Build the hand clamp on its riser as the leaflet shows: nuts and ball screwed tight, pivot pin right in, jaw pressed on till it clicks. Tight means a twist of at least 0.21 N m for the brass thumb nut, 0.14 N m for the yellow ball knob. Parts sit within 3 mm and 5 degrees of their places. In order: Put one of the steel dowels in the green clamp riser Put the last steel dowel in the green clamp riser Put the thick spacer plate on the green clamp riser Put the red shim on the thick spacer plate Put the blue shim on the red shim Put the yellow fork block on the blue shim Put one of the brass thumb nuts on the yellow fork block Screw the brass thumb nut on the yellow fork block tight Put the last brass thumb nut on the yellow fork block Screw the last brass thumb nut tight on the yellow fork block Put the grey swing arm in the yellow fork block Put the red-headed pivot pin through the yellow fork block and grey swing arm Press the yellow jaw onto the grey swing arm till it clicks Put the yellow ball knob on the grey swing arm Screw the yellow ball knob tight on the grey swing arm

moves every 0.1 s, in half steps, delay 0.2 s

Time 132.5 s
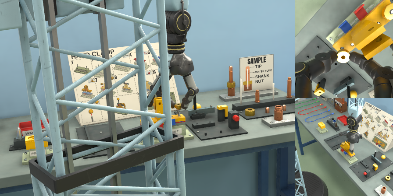C516 R517617630498600501416497554021t500476675i530595676m500520678r470597676e515433619

R500512500502500499500
R499514498
R502512499
hold
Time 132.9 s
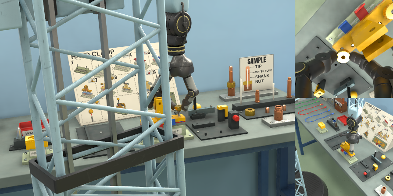C516 R518619630498600502416497554021t500476675i530595676m500520678r470597676e516435619

hold
hold
hold
hold
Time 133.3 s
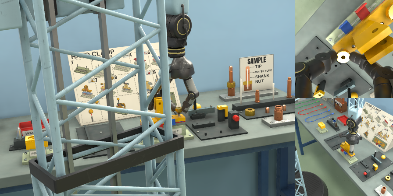C516 R518619630498600502416497554021t500476675i530595676m500520678r470597676e516436619

R500506500
R499510498
R499514498
R500514500500506500500
